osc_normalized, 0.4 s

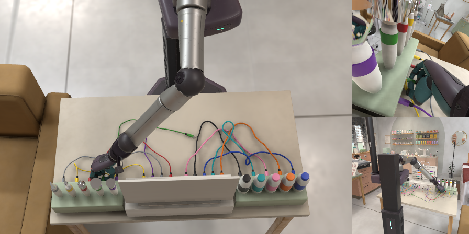R 508 -458 830, 34 -8 -94, -23 -97 0, 0, tips 15 36 105, 19 56 108, 6 44 63, -10 43 56, -22 42 51. Base. Camera 1149 -286 2581, -43 8 -90, 22 98 -1

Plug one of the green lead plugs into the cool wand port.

[0.042, -0.004, 0.020, 0.000, 0.000, 0.000, 1.00, 0.000, 0.000, 0.000, 0.000, 0.000, 0.000, 0.000, 0.000, 0.000, 0.000, 0.000, 0.000, 0.000, 0.000, 0.000, 0.000, 0.000, 0.000]
